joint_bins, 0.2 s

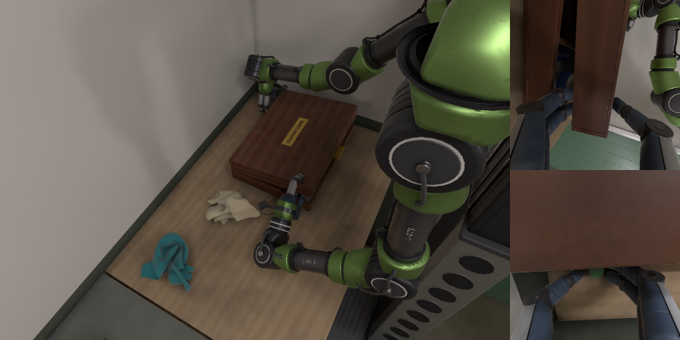R joints 6 32 44 -41 -78 -89, 621 -349 17, -7 0 -100, -3 100 0, 30, tips 0 -24 145, 12 23 147, -12 23 146. L joints 3 -14 73 -63 99 -112, 329 2 102, 7 -98 -20, 14 -19 97, 44, tips 0 31 145, 12 -31 146, -12 -29 147. Torso joints 736. Base. Camera 114 593 983, 33 -52 -79, -87 -49 -3

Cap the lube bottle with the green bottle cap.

128 128 128 128 128 128 57 128 130 128 128 126 128 128 127 128 128 128 128 128 128 128 59 128 128 128 128 128 128 128 129 128 128 128 128 128
